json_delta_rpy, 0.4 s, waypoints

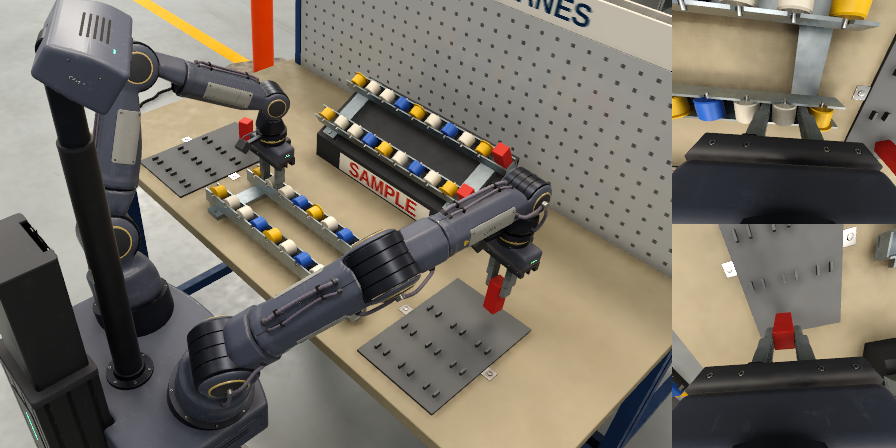R 555 -402 110, 0 0 -100, 12 99 0, 27. L 473 193 43, 0 0 -100, -1 100 0, 39. Base. Camera -319 -851 1025, 53 55 -65, 74 -67 4

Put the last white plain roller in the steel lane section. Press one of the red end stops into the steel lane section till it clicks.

{"right": {"position": {"x": -6.1, "y": 14.1, "z": 16.5}, "rotation": {"roll": 0.0, "pitch": -0.1, "yaw": 0.0}, "grip": 0.00}, "left": {"position": {"x": 1.3, "y": 1.8, "z": 31.3}, "rotation": {"roll": 0.3, "pitch": -0.1, "yaw": -0.1}}, "base": {"forward": 0.0, "left": 0.1, "turn_left": 0.0}}
